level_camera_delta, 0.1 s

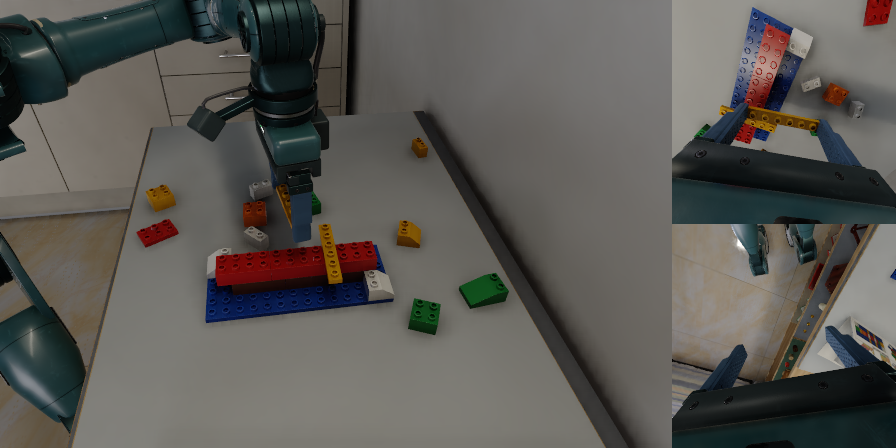R -390 178 102, 0 100 0, 73 0 68, 110. L -50 363 450, 0 100 0, -32 0 95, 95. Base. Camera 463, 1 66 75, 100 -2 0

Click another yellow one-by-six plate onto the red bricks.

R500500500 L501498477500513500490 B500500500
